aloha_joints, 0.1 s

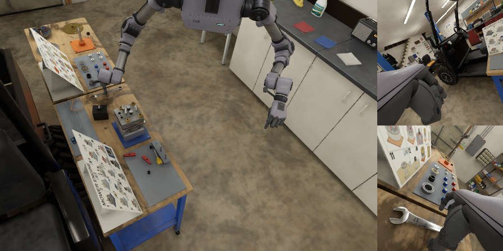R joints -25 37 79 22 -88 154, 99 -599 32, 0 0 -100, -91 -41 0, 41, tips 15 5 124, 24 79 113, 5 44 74, -11 40 66, -27 38 59. L joints -24 41 123 23 -36 23, 436 359 270, 32 -14 -94, -94 9 -34, 0, tips 21 -44 80, 20 -47 125, 5 -44 74, -11 -40 66, -27 -37 60. Torso joints 671. Base. Camera 1279 -36 1256, -62 0 -78, -11 99 9
[-0.427, 0.716, 2.150, 0.404, -0.624, 0.405, 0.00, 0.021, -0.044, 0.080, 0.020, -0.047, 0.125, 0.005, -0.044, 0.074, -0.011, -0.040, 0.066, -0.027, -0.037, 0.060, -0.445, 0.642, 1.374, 0.388, -1.544, 2.680, 0.43, 0.015, 0.005, 0.124, 0.024, 0.079, 0.113, 0.005, 0.044, 0.074, -0.011, 0.040, 0.066, -0.027, 0.038, 0.059, 0.671, 0.000, 0.000, 0.000]

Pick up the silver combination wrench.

[-0.427, 0.717, 2.150, 0.405, -0.623, 0.405, 0.00, 0.021, -0.045, 0.081, 0.021, -0.047, 0.125, 0.005, -0.044, 0.074, -0.011, -0.040, 0.066, -0.027, -0.037, 0.060, -0.402, 0.607, 1.300, 0.347, -1.511, 2.652, 0.31, 0.015, 0.014, 0.110, 0.023, 0.070, 0.110, 0.005, 0.043, 0.074, -0.011, 0.040, 0.066, -0.027, 0.038, 0.059, 0.671, 0.000, 0.000, 0.000]
